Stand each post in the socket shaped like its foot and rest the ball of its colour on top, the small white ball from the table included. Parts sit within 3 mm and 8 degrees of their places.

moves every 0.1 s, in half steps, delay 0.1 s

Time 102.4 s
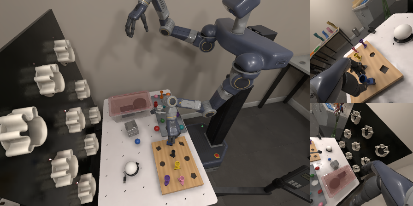C544 R472576476501600500426500433096t515488623i521606624m504606625r487607622l472604602e516587530 L516696374498600498482502598020t515472624i524437625m506437625r490457556l478458551e580680420

L502510499
L502512499
L502512499
L502510499
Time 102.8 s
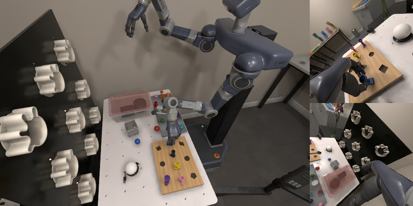C544 R472576476501600500426500433096t515488623i521606624m504606625r487607622l472604602e516587530 L516699374497600497483502598020t515472624i524437625m506437625r490457556l478458551e582681419

L503510501
L504510501
L504506499
hold
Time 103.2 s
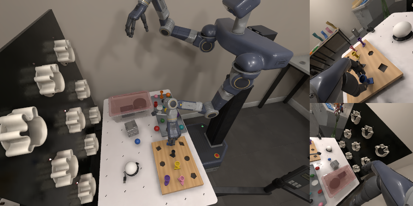C544 R472576476501600500426500433096t515488623i521606624m504606625r487607622l472604602e516587530 L516701374497600497483502598020t516472624i524437625m506437625r490457556l478458551e583681419

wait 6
Lt501495499i499503499m500502499
Lt500498500i500501500m500501500
Lt500501500i500499500m500499500
L500498500t500502500i500498500m500498500
L501490502t500503500i500496500m500496500
L501478504t500504500i500494500m500494500
L499456517500502500500t500513500i500486500m500486500r500501502l500501501
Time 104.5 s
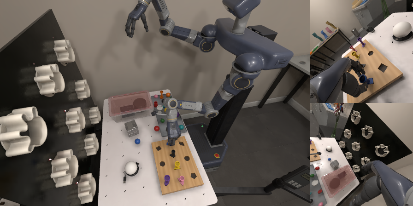C544 R472576476501600500426500433096t515488623i521606624m504606625r487607622l472604602e516587530 L516700374497600497483502598025t515475624i524435625m506435625r490457556l478458551e583681419

L494440535500504500500i500485500m500485500r500502506l501502505
L486444563500508500500r500501504l500502504
L480456586499510498500t500504500r500503504e473484535
L478468599501510497500i500499500r500502504l501502503e480478557
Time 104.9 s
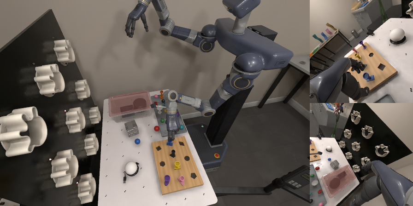C544 R472576476501600500426500433096t515488623i521606624m504606625r487607622l472604602e516587530 L514690382497600498486502599053t515487624i524419625m507419625r490459560l479460555e579679422

L479480601501510497500l501501503e486474571
L477488601502510499500e495470577
L477492601502510499500r500499502l500500501e497466578
L478496603501512497500l500500501e501460579
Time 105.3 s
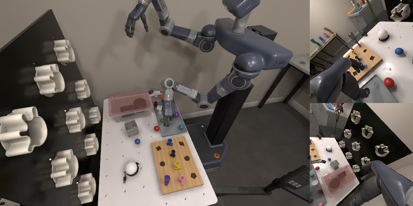C544 R472576476501600500426500433096t515488623i521606624m504606625r487607622l472604602e516587530 L509685403498600498494502600056t515489624i524418625m507418625r490461564l479462558e576674436

L479500601501512497500e505456578
L477504601502510499500l500499501e507450577
L478510599502510499500e507446571
L481516588502508499500e506454553
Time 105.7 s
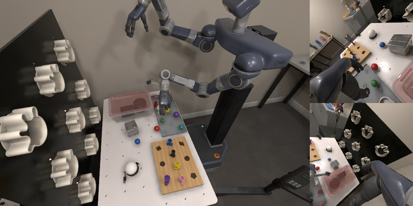C544 R472576476501600500426500433096t515488623i521606624m504606625r487607622l472604602e516587530 L504685426499600499502501600056t515489624i524418625m507418625r490460566l479462559e577664453

L484520570502506499500e499470530
L490524543500504500500e497488511
L496522520
L500516506
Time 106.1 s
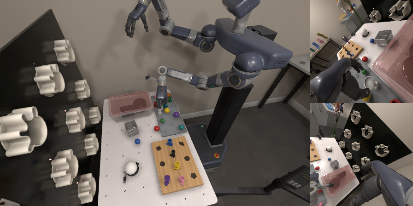C544 R472576476501600500426500433096t515488623i521606624m504606625r487607622l472604602e516587530 L500689442500600499507501600056t515489624i524418625m507418625r490460566l479461559e578657461

L503508501
hold
hold
L501500497
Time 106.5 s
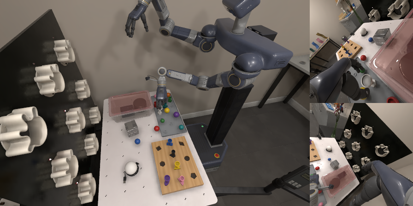C544 R472576476501600500426500433096t515488623i521606624m504606625r487607622l472604602e516587530 L500692443500600499507501600056t515489624i524418625m507418625r490460566l479461559e578658461

hold
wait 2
L505518496
L505536496
L504534499
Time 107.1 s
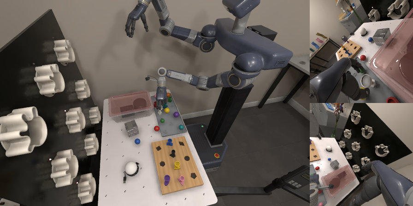C544 R472576476501600500426500433096t515488623i521606624m504606625r487607622l472604602e516587530 L500693443500600499507501600056t515489624i524418625m507418625r490460566l479461559e579658460

L504522499
L503512497
hold
L502498499
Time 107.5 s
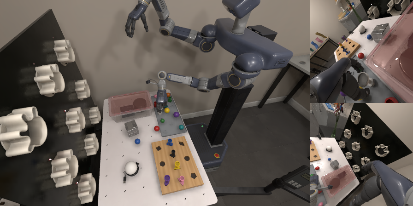C544 R472576476501600500426500433096t515488623i521606624m504606625r487607622l472604602e516587530 L500699443500600499507501600056t515489624i524418625m507418625r490460566l479461559e579660459

hold
Lt500495500i500504500m500504500
Li500505500
Lt500495500i500505500m500504500
Lt500496500i500505500m500504500
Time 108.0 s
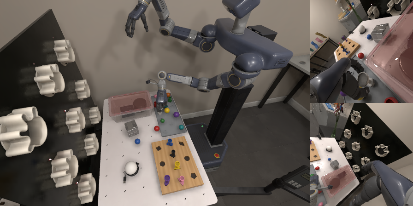C544 R472576476501600500426500433096t515488623i521606624m504606625r487607622l472604602e516587530 L500699443500600499507501600048t515485624i524422625m507421625r490460566l479461559e579660459

Lt500496500i500505500m500504500
Li500503500m500504500
Lm500501500
Lt500494499i499503499m500502499r500500498l500500498
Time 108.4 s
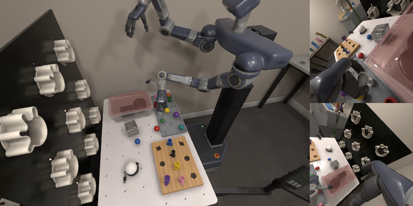C544 R472576476501600500426500433096t515488623i521606624m504606625r487607622l472604602e516587530 L500699443500600499507501600041t516482624i524427625m506426625r490460566l479461559e579660459

L502496499t500492499i499504499m500503499r500500497l501500497
L502474499t500492499i500504499m500504499r500500497
L501446497500502500500r500500497l501499497
L503420491500504500500i500504500r500500497
